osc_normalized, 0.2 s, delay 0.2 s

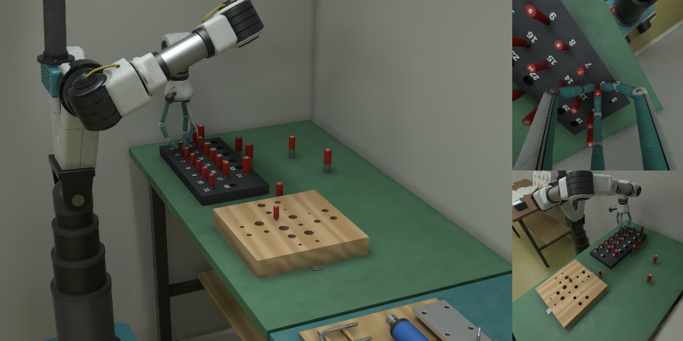R 354 151 917, 0 0 -100, -39 92 0, 12, tips 0 -12 199, 11 6 200, -11 6 200. Base. Camera -356 -1986 1819, 37 84 -40, 91 -41 0

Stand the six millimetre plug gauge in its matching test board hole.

[0.000, -0.002, 0.116, 0.000, 0.000, 0.000, 1.00, 0.000, 0.039, -0.009, -0.041, -0.024, -0.018, 0.041, -0.027, -0.018, 0.000, 0.000, 0.000]
